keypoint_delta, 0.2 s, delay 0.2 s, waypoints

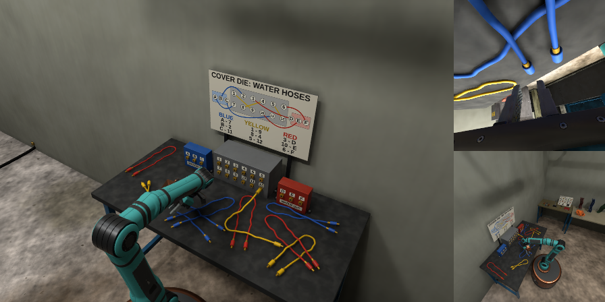R -265 1160 1185, -67 71 -20, 28 0 -96, 26. Base. Camera 1220, 0 57 82, 100 0 0

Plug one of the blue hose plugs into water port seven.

R488528490511511506509511506 B500501500
